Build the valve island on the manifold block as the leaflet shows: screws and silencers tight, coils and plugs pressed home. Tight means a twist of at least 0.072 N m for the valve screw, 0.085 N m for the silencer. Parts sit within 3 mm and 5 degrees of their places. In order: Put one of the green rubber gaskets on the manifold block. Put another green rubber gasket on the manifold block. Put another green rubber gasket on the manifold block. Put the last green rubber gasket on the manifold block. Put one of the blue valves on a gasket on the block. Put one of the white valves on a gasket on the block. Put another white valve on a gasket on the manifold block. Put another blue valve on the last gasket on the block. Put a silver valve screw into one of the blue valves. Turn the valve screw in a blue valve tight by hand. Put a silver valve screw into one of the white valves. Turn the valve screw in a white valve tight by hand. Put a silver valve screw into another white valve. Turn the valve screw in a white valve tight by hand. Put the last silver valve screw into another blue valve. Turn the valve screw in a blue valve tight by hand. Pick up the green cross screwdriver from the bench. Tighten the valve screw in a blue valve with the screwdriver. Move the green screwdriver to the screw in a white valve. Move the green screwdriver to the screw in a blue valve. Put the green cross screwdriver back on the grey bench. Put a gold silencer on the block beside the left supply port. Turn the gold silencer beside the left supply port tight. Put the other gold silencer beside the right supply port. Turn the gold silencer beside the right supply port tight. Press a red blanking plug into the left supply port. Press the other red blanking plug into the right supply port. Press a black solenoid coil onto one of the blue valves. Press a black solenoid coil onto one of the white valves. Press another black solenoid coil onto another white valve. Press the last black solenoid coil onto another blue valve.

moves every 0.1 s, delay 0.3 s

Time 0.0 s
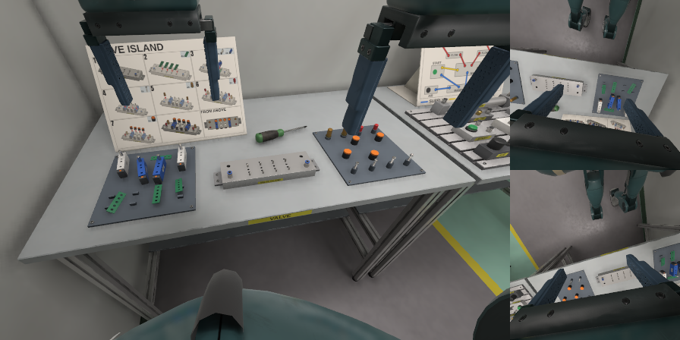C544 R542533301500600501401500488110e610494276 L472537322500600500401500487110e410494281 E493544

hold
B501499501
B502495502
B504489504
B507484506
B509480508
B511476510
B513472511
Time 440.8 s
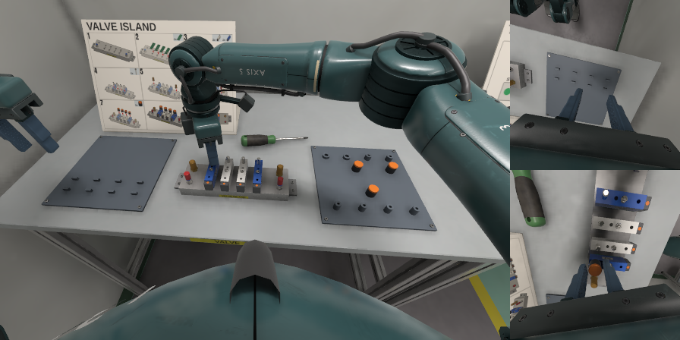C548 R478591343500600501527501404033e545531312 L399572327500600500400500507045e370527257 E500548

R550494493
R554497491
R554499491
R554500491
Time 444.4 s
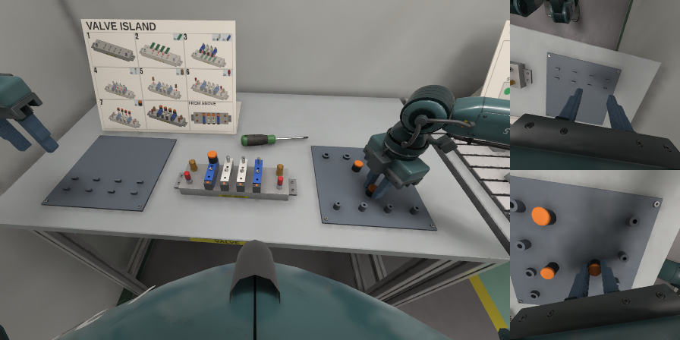C548 R571604326500600500527500404021e625536277 L399571327500600500400500507045e370527257 E500548

R498479500
R493467501
R487461502
R477462504
R466467506e481483524
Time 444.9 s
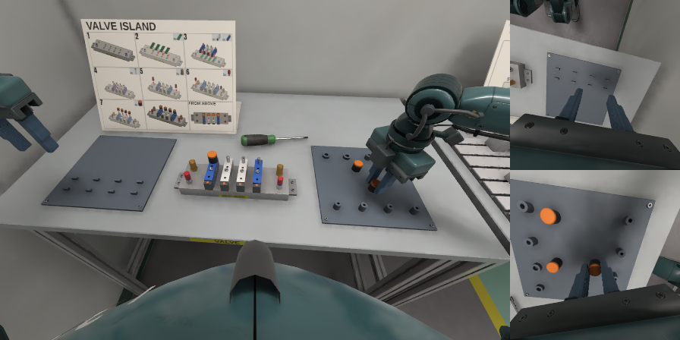C548 R570597326500600500527500404021e625534277 L399571327500600500400500507045e370527257 E500548

R458477508e473482530
R454486509
R452494508
R450498508
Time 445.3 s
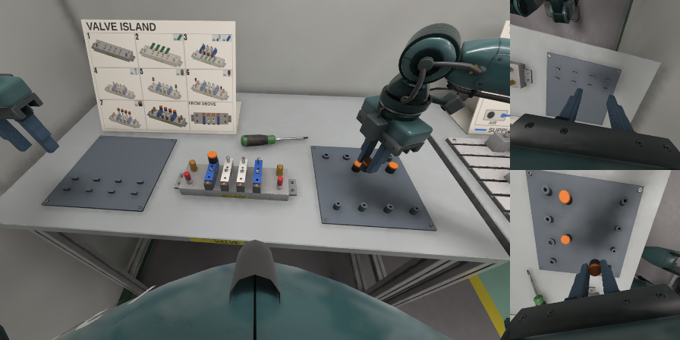C548 R558582329500600501527500404021e620528283 L399572327500600501400499507045e370527257 E500548

R450501509
R451500509
R451500508
R450500508
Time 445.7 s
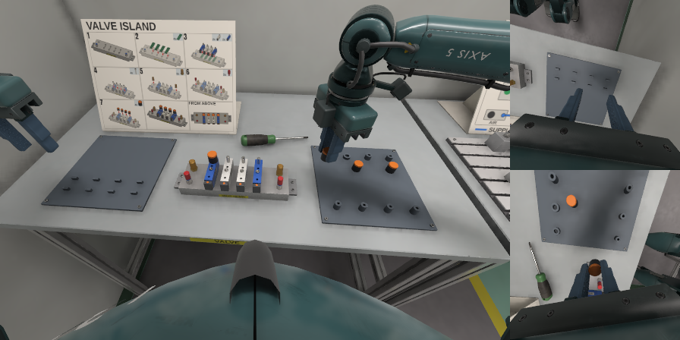C548 R537579333501600500527500404021e605524297 L399571327499600500400499507045e370527257 E500548

R451500509
R451501509
R451501509
R452502509
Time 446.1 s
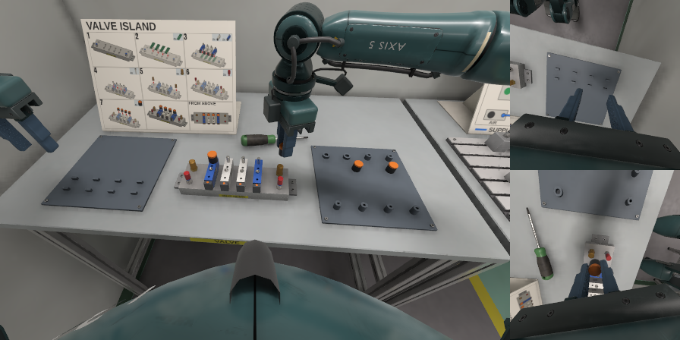C548 R515579337501600500527500404021e586523307 L399571327499600500400499507045e370527257 E500548

R457505508
R465507506
R480510504
R492511502
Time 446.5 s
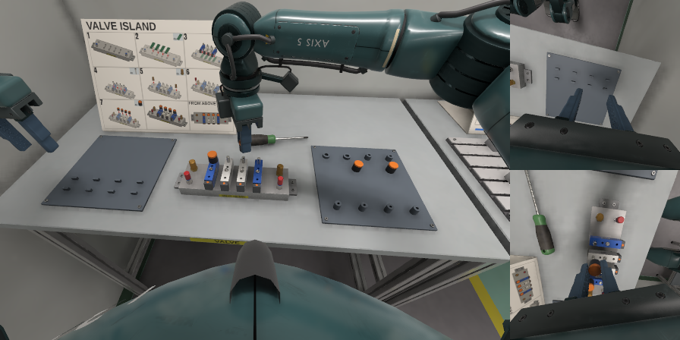C548 R494580341501600500527500404021e565524312 L399571327499600500400499507045e371527257 E500548

R499507501
hold
R501500500
hold
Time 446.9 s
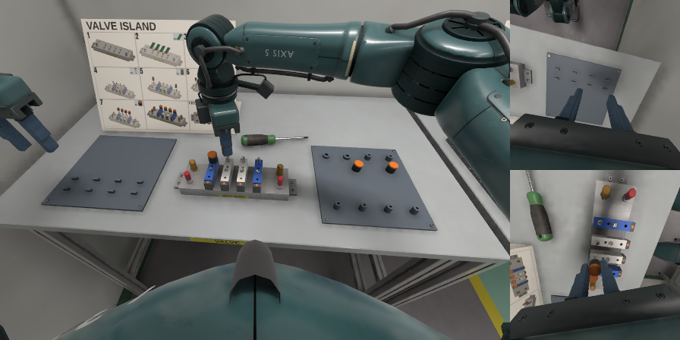C548 R486584342500600501527500404021e554526312 L399571327500600500400499507045e370527257 E500548

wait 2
R500501500
R500503500
R500505500500500501500
R500506500
R501506500
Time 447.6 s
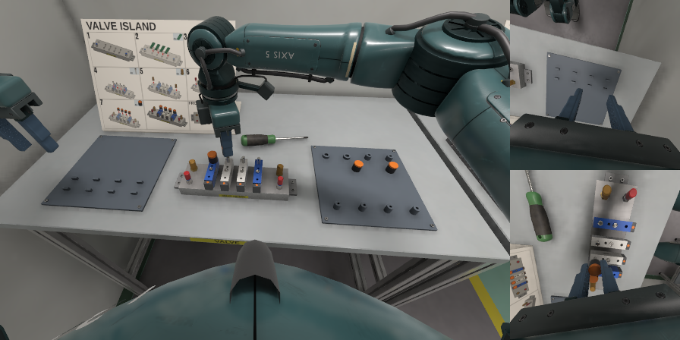C548 R487584342500600501527501404021e555527313 L399571327500600500400500507045e370527257 E500548

R500505499
R500505500
R500506500
R500506500
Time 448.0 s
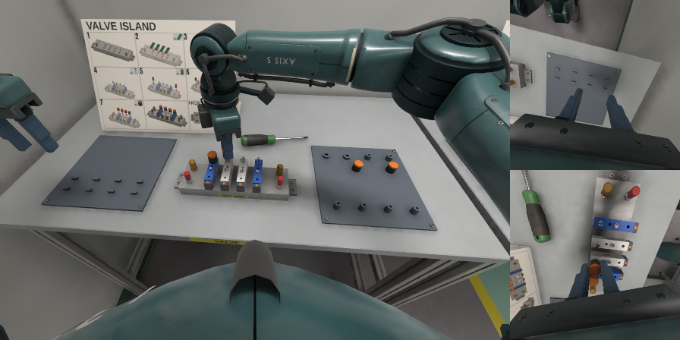C548 R487587342499600501527501404021e555528313 L399571327500600500400500507045e370527257 E500548

R500506500
R500505500
R500505500
R500505500
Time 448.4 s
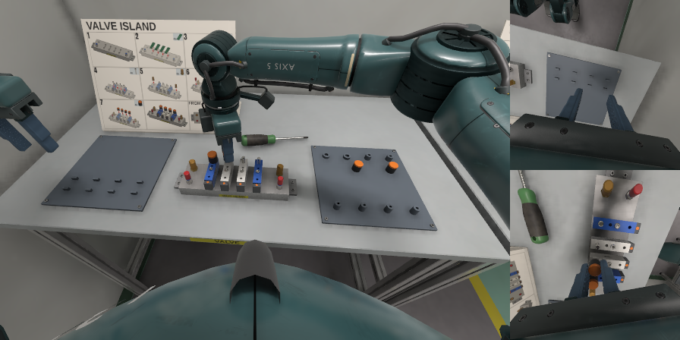C548 R487589342499600501527501404021e555529313 L399571327500600500400500507045e370527257 E500548

R500507500
R500509500
R500511500
R500512500
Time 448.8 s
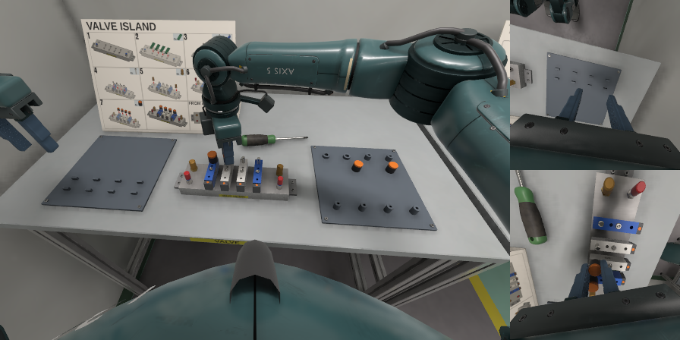C548 R487591342499600501527501404021e555530313 L399571327500600501400500507045e370527257 E500548

hold
hold
R500506500
R500501500
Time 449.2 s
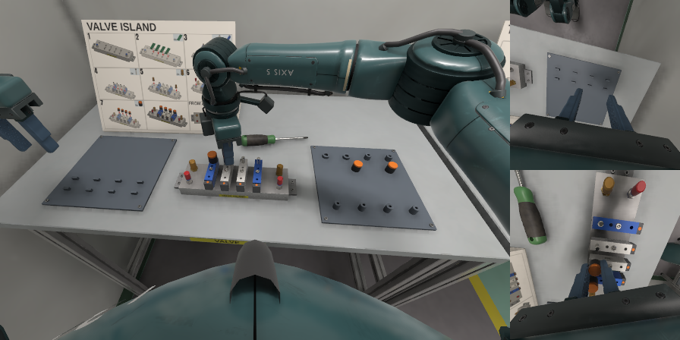C548 R487591342499600501527501404021e555530313 L399571327500600501400499507045e370527258 E500548

R500499500
R500498500
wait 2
R500500500
hold
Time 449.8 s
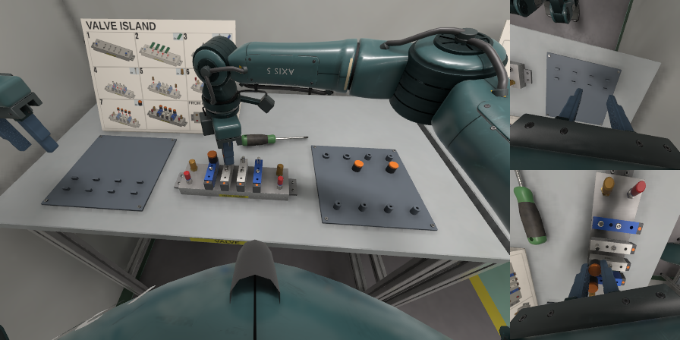C548 R487591342499600501527501404021e555530313 L399571327500600500400500507045e370527257 E500548

hold
hold
R500500500500500500510
R500500500500500500507
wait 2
R500499500500500500505
R501491500
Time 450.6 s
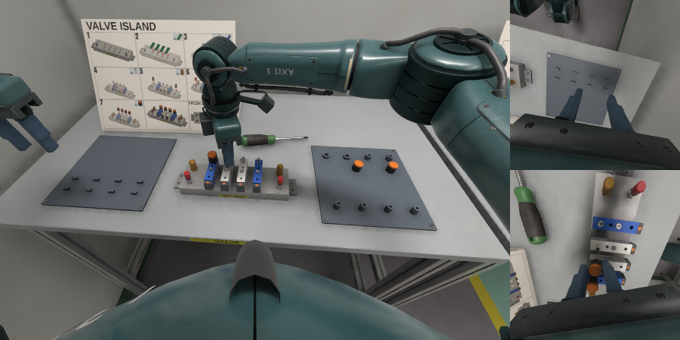C548 R487591342499600501527501404030e555530313 L399571327500600500400500507045e370527257 E500548

R504481500
R520481501499500500500
R538488503
R551494504
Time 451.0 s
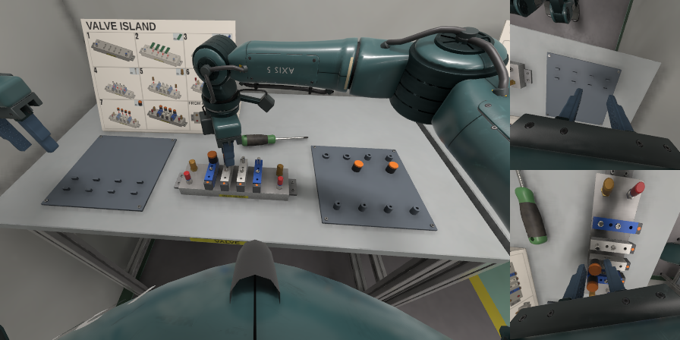C548 R487589342499600501527501404033e556529313 L399571327500600500400500507045e370527257 E500548

R554497503
R553499503500500499500
R553500504
R554500503
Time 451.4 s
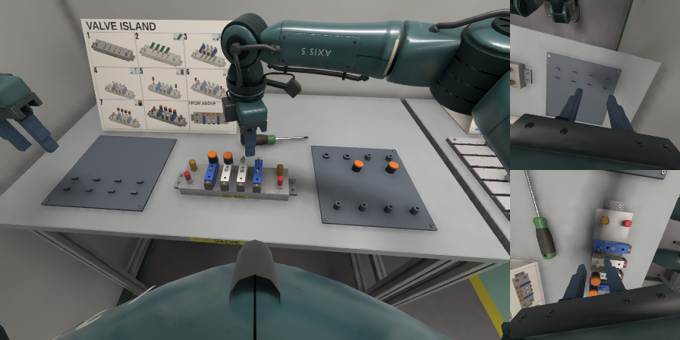C548 R501583343499600500527501404033e569526312 L399571327500600500400500507045e370527257 E500548

R554500503
R554500503
R553500503
R553502503
